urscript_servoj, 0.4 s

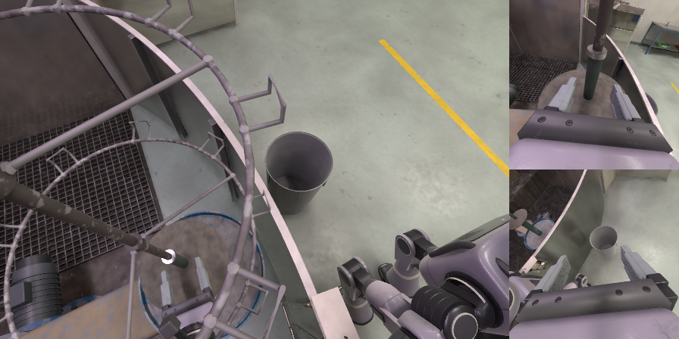R joints 135 54 -67 101 -61 90 31, 349 -188 1265, 54 53 -65, 62 -78 -13, 94. L joints 118 111 -83 75 -64 64 -43, 347 714 1067, 94 -3 -34, -3 -100 -1, 64. Torso joints 266. Camera 232 584 1680, 40 -16 -90, -41 -91 -2
servoj([2.3605, 0.9451, -1.1774, 1.7605, -1.0572, 1.5763, 0.5427]) # right
rq_move(0) # right
servoj([2.0636, 1.9349, -1.4569, 1.3131, -1.1257, 1.1155, -0.7433]) # left
rq_move(81) # left
set_torso([0.266])

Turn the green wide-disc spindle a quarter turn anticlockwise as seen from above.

servoj([2.0917, 1.8310, -1.5490, 1.2371, -1.1176, 1.0453, -0.7498]) # left
rq_move(90) # left
